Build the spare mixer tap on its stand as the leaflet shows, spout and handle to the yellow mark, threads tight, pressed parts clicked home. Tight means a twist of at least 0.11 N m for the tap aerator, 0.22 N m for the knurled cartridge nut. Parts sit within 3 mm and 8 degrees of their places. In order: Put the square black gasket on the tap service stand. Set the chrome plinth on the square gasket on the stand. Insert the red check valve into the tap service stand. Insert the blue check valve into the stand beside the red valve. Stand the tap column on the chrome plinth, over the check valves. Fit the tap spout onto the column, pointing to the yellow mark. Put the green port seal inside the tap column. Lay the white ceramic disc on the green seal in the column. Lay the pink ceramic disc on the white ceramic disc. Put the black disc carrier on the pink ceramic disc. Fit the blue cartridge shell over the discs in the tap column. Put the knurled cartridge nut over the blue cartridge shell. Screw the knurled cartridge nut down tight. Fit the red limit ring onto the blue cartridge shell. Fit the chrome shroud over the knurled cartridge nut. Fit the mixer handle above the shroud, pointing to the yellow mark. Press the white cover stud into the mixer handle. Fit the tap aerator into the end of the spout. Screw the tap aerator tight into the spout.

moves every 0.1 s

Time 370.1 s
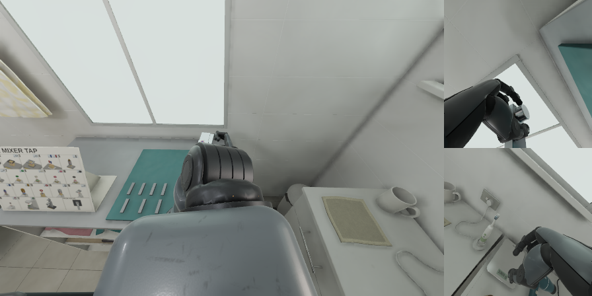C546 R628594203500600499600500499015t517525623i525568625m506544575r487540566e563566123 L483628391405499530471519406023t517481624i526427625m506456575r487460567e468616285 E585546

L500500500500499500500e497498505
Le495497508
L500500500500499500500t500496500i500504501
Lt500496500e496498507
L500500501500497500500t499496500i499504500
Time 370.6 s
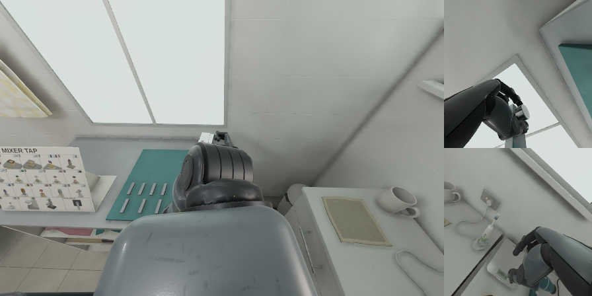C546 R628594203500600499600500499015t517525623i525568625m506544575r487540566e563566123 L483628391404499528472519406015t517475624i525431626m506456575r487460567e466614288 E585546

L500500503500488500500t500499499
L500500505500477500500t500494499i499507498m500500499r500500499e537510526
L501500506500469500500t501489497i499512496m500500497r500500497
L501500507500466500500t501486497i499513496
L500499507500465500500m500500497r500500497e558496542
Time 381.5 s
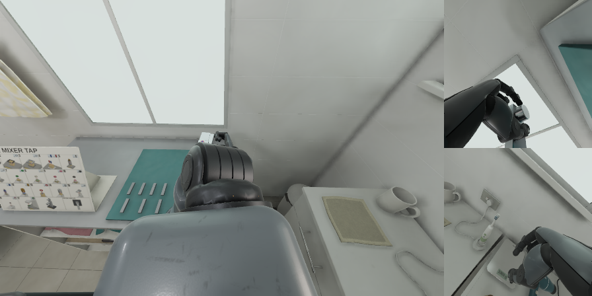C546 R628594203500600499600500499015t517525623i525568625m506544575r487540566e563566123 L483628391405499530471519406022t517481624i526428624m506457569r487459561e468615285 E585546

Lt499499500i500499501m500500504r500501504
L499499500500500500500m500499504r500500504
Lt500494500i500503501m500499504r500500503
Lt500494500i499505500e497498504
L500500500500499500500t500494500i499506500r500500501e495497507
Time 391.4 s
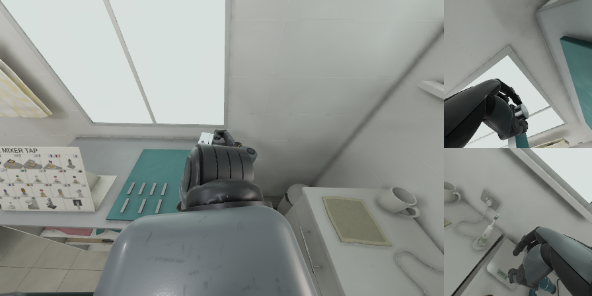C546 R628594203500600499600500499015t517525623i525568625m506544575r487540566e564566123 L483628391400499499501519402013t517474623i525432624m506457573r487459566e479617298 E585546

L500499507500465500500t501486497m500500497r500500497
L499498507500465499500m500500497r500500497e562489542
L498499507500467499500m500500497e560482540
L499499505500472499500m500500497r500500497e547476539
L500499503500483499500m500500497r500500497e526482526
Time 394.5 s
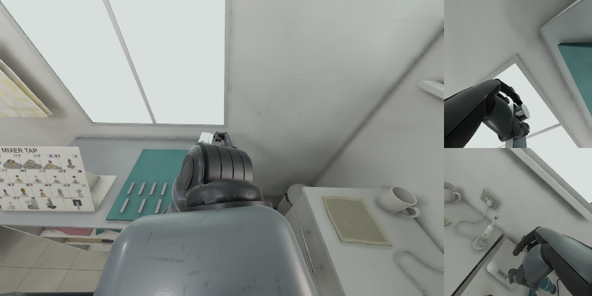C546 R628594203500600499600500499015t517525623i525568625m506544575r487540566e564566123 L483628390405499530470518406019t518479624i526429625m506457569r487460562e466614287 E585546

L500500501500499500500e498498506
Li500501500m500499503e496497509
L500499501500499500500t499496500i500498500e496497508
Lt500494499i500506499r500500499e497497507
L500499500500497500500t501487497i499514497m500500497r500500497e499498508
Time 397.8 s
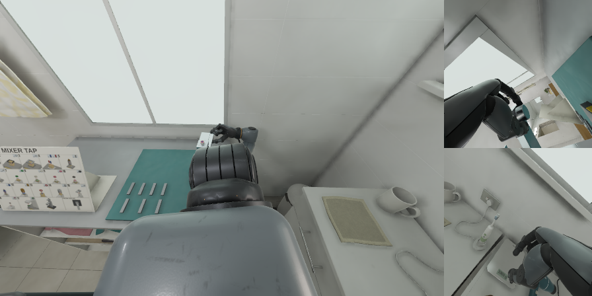C546 R628594203500600499600500499015t517525623i525568625m506544575r487540566e564566123 L483628392421499438561518423019t517478624i526430625m506455564r487458557e510609322 E585546

Lt499508500i501492500m500502507r500502506
Lm500501508r500502506
Lt499504500i500495500m500500506r500500506
Lt499500500
Lt500497500i500499500m500500502
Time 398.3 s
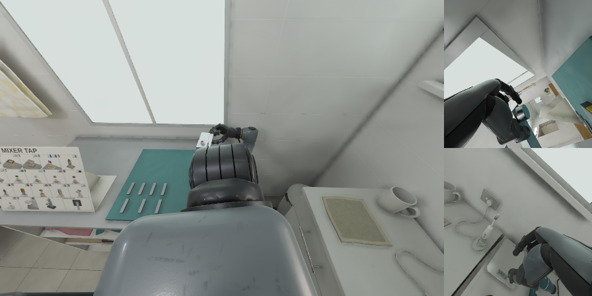C546 R628594203500600499600500499015t517525623i525568625m506544575r487540566e563566123 L483628392421499438561518423029t516485624i526422625m506456573r487460566e510609322 E585546

Lt501491499i500507499m500500501
Lt501484498i499514498m500500498r500500497
Lt501479496i498520496m500500497
Lt501486497i499514497
Lt500493499i499507499m500500498r500500498
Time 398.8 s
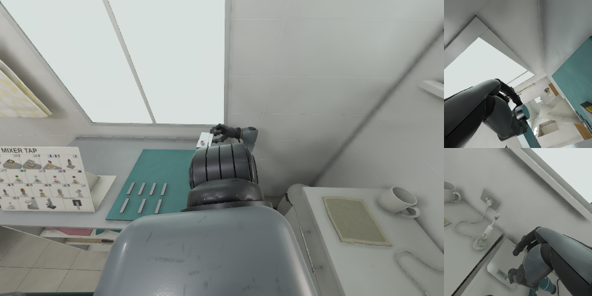C546 R628594203500600499600500499015t517525623i525568625m506544575r487540566e563566123 L483628392422499438561518423013t518474623i525432623m506457571r487459563e510609322 E585546

L501500499500508500500t500497500i500502500m500500501r500499500e497509485
L501500497500517500500t500501500i500499500r500500501
L501499495500522500500e483523458
L500499495500523500500
L500499496500516501500
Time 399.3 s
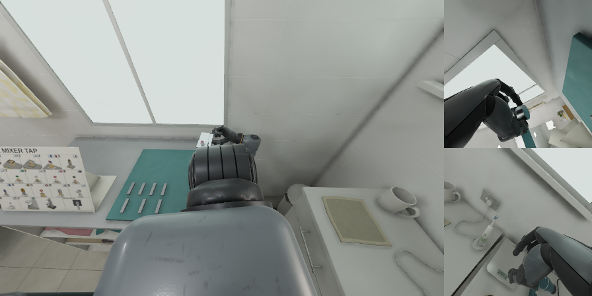C546 R628594203500600499600500499015t517525623i525568625m506544575r487540566e563566124 L483628391406500466533518407015t518475623i526430624m506457572r487459564e504617307 E585546

L500499498500506501500
hold
hold
hold
Lt498502501i500500501m500500503r500500503
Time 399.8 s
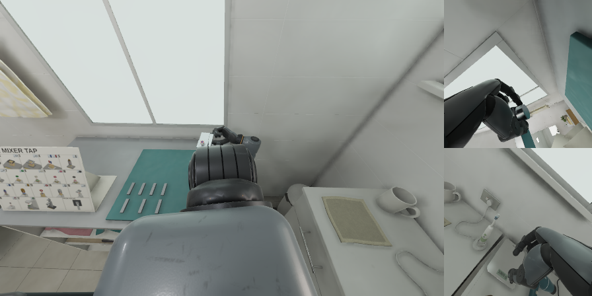C546 R628594203500600499600500499015t517525623i525568625m506544575r487540566e563566123 L483628391405499468531519407016t518475623i526430624m506457572r487459564e502618304 E585546

L500500500i500498501
L500500500500499500500t499495499i500503500m500500501r500500501
Lt500485497i499512497m500500497r500500497
L500499500500499500500t500488498i499510498
L500499500500499500500t500492499i500506499m500500497r500500497
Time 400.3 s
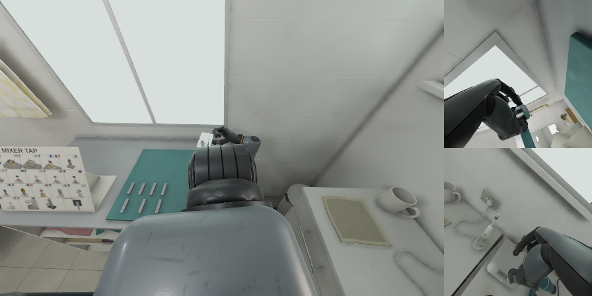C546 R628594203500600499600500499015t517525623i525568625m506544575r487540566e563566123 L484628391406499467532519407013t518473623i525432624m506457572r487459563e502618305 E585546

L500499500500499500500t500491498i499508498m500500497r500500497
L500499500500498500500t500489497i499510497m500500497
L500499501500494500500t500486496i499512497m500500497r500500497
L500499502500489500500t501485495i499514496m500500497r500500497
L500500502500486500500t501482495i499516496m500500497
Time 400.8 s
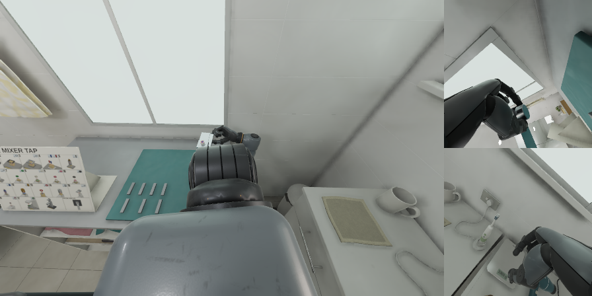C546 R628594203500600499600500499015t517525623i525568625m506544575r487540566e564566123 L484628391410499456543519412012t518473623i525432624m506456567r487459559e505616309 E585546

L501500503500484499500i499516495m500500497r500499498
L501499502500485499500t501480494i498518494m500500497r500499498
L501499501500487500500m500499498
L501499500500492500500
L501499500t502480494i499517495m500499499r500499499
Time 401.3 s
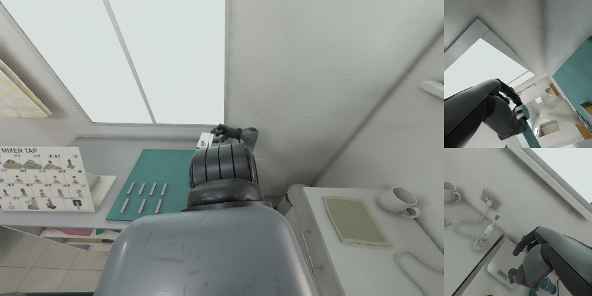C547 R628594203500600499600500499015t517525623i525568625m506544575r487540566e564566123 L484628391421499439560519422012t517473623i525433624m506456564r487458557e512609321 E585546

hold
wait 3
Lt501490498i499509498
Lt501500500i500501500
Lt500501500i500499500
Lt500501500i500498500
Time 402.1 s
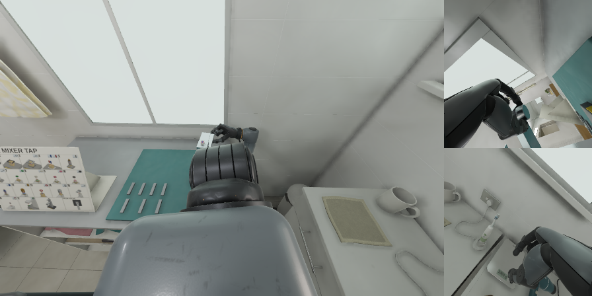C546 R628594203500600499600500499015t517525623i525568625m506544575r487540566e563566123 L484628392421499439560519422015t518475624i526431624m506455563r486457556e512609321 E585546

Lt499502500i500498500
Lt499503500i500498500
Lt499508500i500494501m500501504r500501504
Lt499509500i501493501m500500506r500502506
Lt499508500i501492501m500500506r500502508
Lt499504500i500493500m500500506
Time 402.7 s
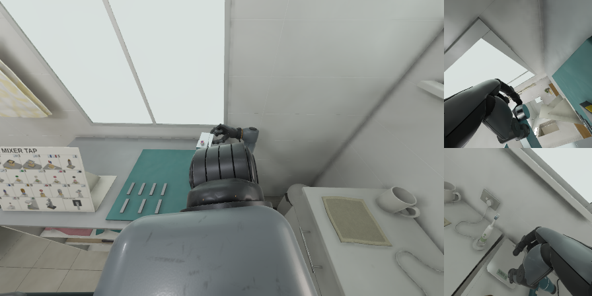C546 R628594203500600499600500499015t517525623i525568625m506544575r487540566e563566123 L484628391421499438561519423026t517483624i526425625m506456568r487459562e512609322 E585546

Lt500499500m500500505r500500504
Li500496500m500501505
Lm500500503r500500502
Li500500501
Lt500493499i499506499
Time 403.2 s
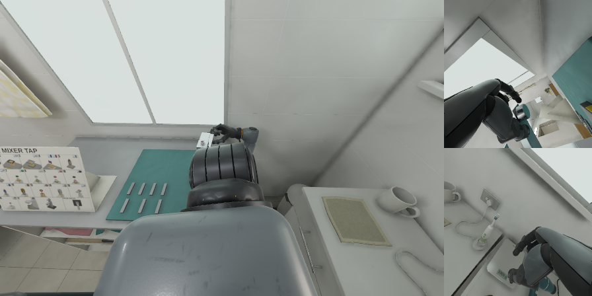C546 R628594203500600499600500499015t517525623i525568625m506544575r487540566e563566123 L484628392421499438560519423028t517483624i527419625m506456574r487460566e512609322 E585546

Lt501486498i499515498m500500497r500500497
Lt501479495i498522495
Lt501483496i499518496
Lt500491498i500507499m500500497r500500497
Lt500497500i500502500
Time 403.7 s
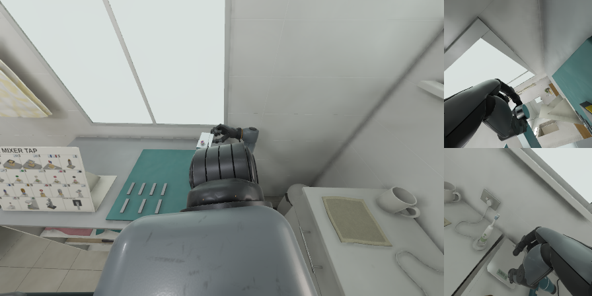C546 R628594203500600499600500499015t517525623i525568625m506544575r487540566e563566123 L484628391421499438560519423012t518472622i526431624m506456571r487460563e512609322 E585546

L500499499500507500500t500499500i500501500m500500499r500500499
L501499498500514500500t500501500i500500499m500500502r500500502
L501499497500518500500
L500499497500518500500
L500500498499512500500
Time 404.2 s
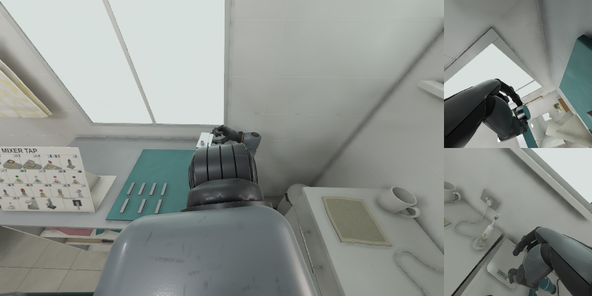C546 R628594203500600499600500499015t517525623i525568625m506544575r487540566e563566123 L484628392409500459541519411014t518474623i526430623m506456572r487460564e505616310 E585546

hold
Lt499499500i500501501
hold
L499499500t499498499
hold
Lt499503501i500502501m500500503r500500503
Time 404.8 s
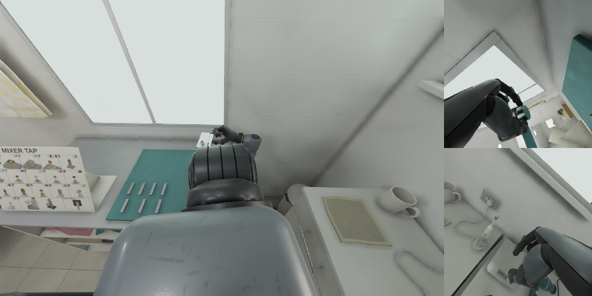C546 R628594203500600499600500499015t517525623i525568625m506544575r487540566e563566123 L484628392408499462537518409014t518474622i526430624m506456572r487460564e504617308 E585546

hold
L500499500500499500500t499503501
Lt499499500
L499500499500499500500t500491498i499509497m500500498r500500498
Lt501483496i499516495m500500497r500500497
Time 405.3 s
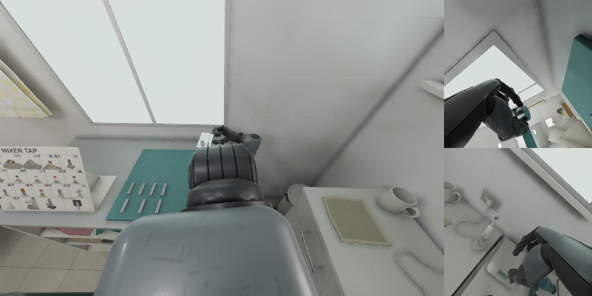C546 R628594203500600499600500499015t517525623i525568625m506544575r487540566e563566123 L484628392408499461538518409016t518476623i525432625m506456575r487460567e505616309 E585546

L500499500500499500500t501480495i499519494
Lm500500497r500500497
L500500500500496500500t501481495i499519494m500500497r500500497
L500500501500490500500m500500497
L500499501500485500500m500500497r500500497
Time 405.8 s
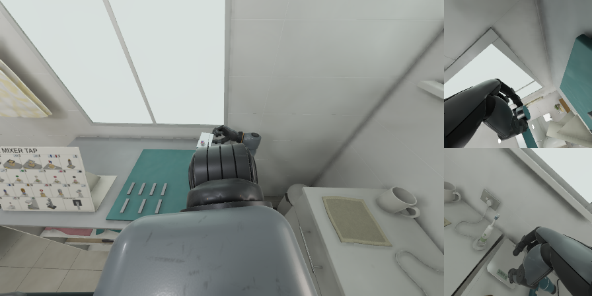C546 R628594203500600499600500499015t517525623i525568625m506544575r487540566e564566123 L484628392411499454545519413012t517473623i525434624m506456570r487460562e507615313 E585546

L500499501500483500500
L500499500500486500500m500500497r500500497
L500499498500492499500
Lm500500497r500499498
hold
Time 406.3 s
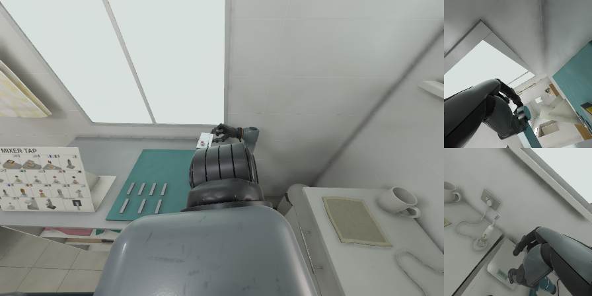C547 R628594203500600499600500499015t517525623i525568625m506544575r487540566e563566123 L485628392421499438560519423010t517472623i525433624m506456566r487459558e512608322 E585546

hold
Lm500499498r500499499
hold
L500499499500500500500
hold
hold
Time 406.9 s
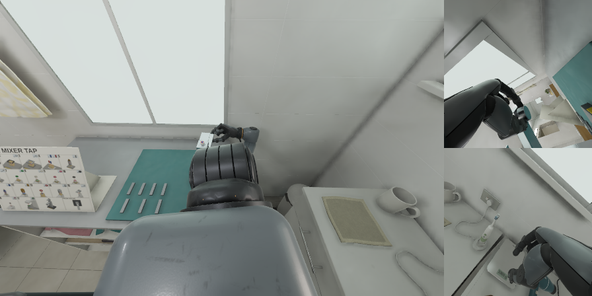C546 R628594203500600499600500499015t517525623i525568625m506544575r487540566e563566123 L485628392421500439560519422011t517472623i525434624m506455563r487458557e512608322 E585546

hold
L500499499500500500500
hold
L500499499
hold
Lt501487496i499514495
Lt500495499i499505499
Lt500501500i500499500
Lt500501500
Lt500502500i500498500
Lt499502500i500498500
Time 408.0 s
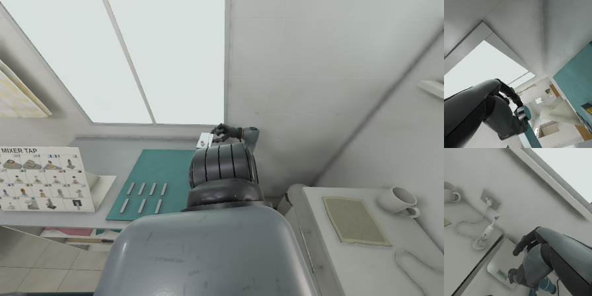C546 R628594203500600499600500499015t517525623i525568625m506544575r487540566e563566123 L485628392421500439560519422014t518474623i526431625m506455563r487458557e512608322 E585546

Lt499507500i500494500m500500502r500501502
Lt499510500i501492500m500501506r500501505
Lt499510500i501492500m500500507r500502506
Lt499505500i500494500m500500506r500501506
Lt499500500m500500506r500501505
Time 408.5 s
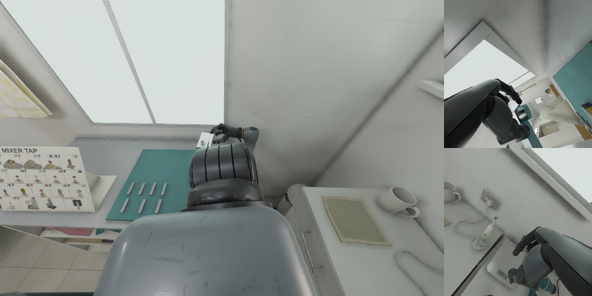C546 R628594203500600499600500499015t517525623i525568625m506544575r487540566e563566123 L485628392421500439560519422029t517484623i526422625m506455570r487460563e512608322 E585546

Lt500498500i500500501m500501505
Li500503500r500500502
hold
Li500503500
L500500500i500502500r500500501
Li500502500
Li500502500
Li500502500
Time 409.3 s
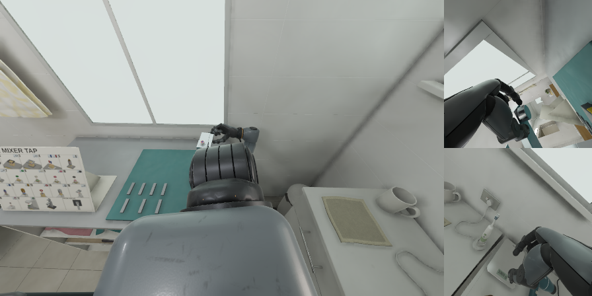C546 R628594203500600499600500499015t517525623i525568625m506544575r487540566e563566123 L485628392421500439560519422025t517482623i526425625m506456574r487460567e512608322 E585546

L500500499499504500500t500499500i500502500
L499500498499512500500t500492499i499508499m500500499r500500498
L498500497500513500500t501486498i499513497m500500497r500500497
L499500497500507500500t501484497i499514496
Lt499504501i500495501m500500501r500500501
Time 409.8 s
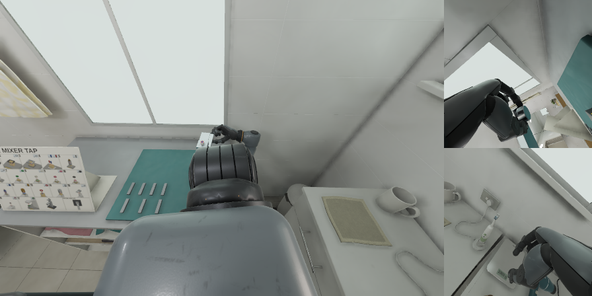C546 R628594203500600499600500499015t517525623i525568625m506544575r487540566e564566124 L484628392413500451548519414013t518474623i525433624m506456572r487460564e508613315 E585546

Lt499508501i501493501m500500503
Lt499509501i501492501
L499499500t499500501i500500501r500500501
Lt500494500i500504500
hold
